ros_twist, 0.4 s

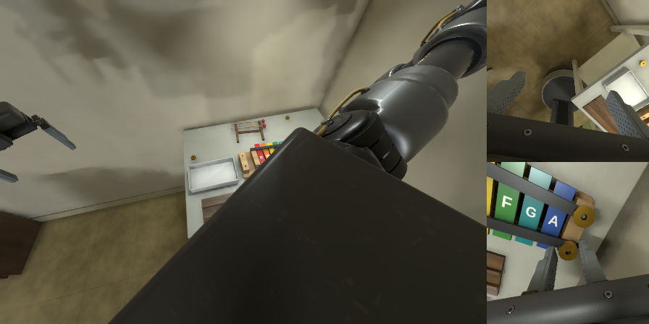R 67 -751 82, 0 0 -100, 0 -100 0, 31. L 589 102 373, 0 0 -100, 0 -100 0, 110. Base. Head -49 57. Camera 96 -53 689, 36 -41 -84, -75 -66 0

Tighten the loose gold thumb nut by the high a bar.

right_twist: {linear: {x: 0.001, y: -0.002, z: -0.001}, angular: {x: -0.01, y: 0.00, z: 2.06}}
right_gripper: {position: 0.031}
left_twist: {linear: {x: 0.000, y: 0.000, z: 0.000}, angular: {x: 0.00, y: 0.00, z: 0.00}}
left_gripper: {position: 0.110}
cmd_vel: {linear: {x: 0.000, y: 0.000}, angular: {z: 0.000}}
head: {pan: 0.00, tilt: 0.00}
